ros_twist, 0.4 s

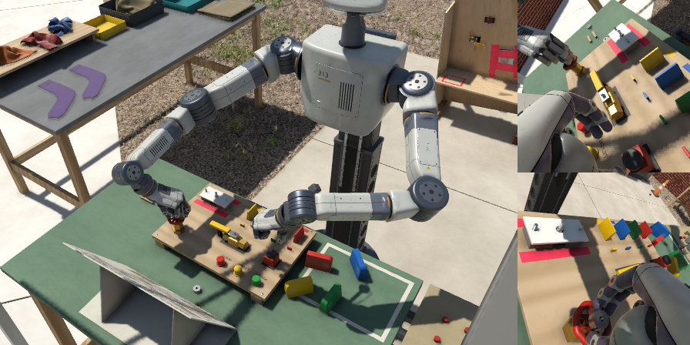R 607 -294 956, -1 0 -100, -63 77 1, 25, tips 15 27 124, 24 67 126, 6 67 125, -10 40 66, -21 39 60. L 550 30 992, 0 -1 -100, 0 100 -1, 41, tips 15 -19 124, 24 -75 126, 7 -74 125, -10 -40 66, -22 -39 60. Base. Camera 1294 532 2013, -61 -44 -65, -57 82 -3

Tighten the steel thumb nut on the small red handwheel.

right_twist: {linear: {x: 0.000, y: 0.000, z: 0.000}, angular: {x: 0.00, y: 0.00, z: 0.00}}
right_gripper: {position: 0.016}
right_thumb: {thumb_x: 0.000, thumb_y: 0.012, thumb_z: 0.000}
right_index: {index_x: 0.001, index_y: -0.016, index_z: 0.002}
right_middle: {middle_x: 0.000, middle_y: -0.012, middle_z: 0.000}
right_ring: {ring_x: 0.000, ring_y: 0.000, ring_z: 0.000}
right_little: {little_x: 0.000, little_y: 0.000, little_z: 0.000}
left_twist: {linear: {x: 0.000, y: 0.000, z: 0.000}, angular: {x: 0.00, y: 0.00, z: 0.00}}
left_gripper: {position: 0.041}
left_thumb: {thumb_x: 0.000, thumb_y: 0.000, thumb_z: 0.000}
left_index: {index_x: 0.000, index_y: 0.000, index_z: 0.000}
left_middle: {middle_x: 0.000, middle_y: 0.000, middle_z: 0.000}
left_ring: {ring_x: 0.000, ring_y: 0.000, ring_z: 0.000}
left_little: {little_x: 0.000, little_y: 0.000, little_z: 0.000}
cmd_vel: {linear: {x: 0.000, y: 0.000}, angular: {z: 0.000}}
